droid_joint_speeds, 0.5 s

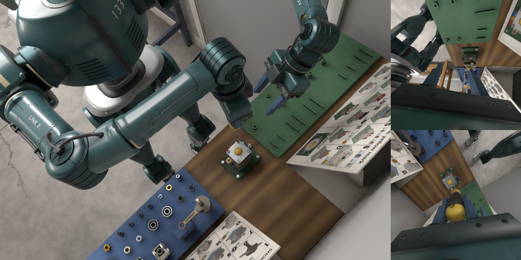R joints 100 -2 -85 78 -81 96 11, 423 92 236, 0 -1 -100, -94 34 0, 33. L joints 65 58 -62 100 -68 88 108, 416 198 160, -22 -54 -81, 93 -38 0, 60. Torso joints 480. Base. Camera 692 -94 888, -42 14 -89, 66 72 -20

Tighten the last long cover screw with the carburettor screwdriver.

[0.07, 0.02, -0.09, 0.01, 0.09, -0.07, 2.03, 1.00, 0.00, 0.00, 0.00, 0.00, 0.00, 0.00, 0.00, 0.46, 0.000, 0.000, 0.000, 0.000]
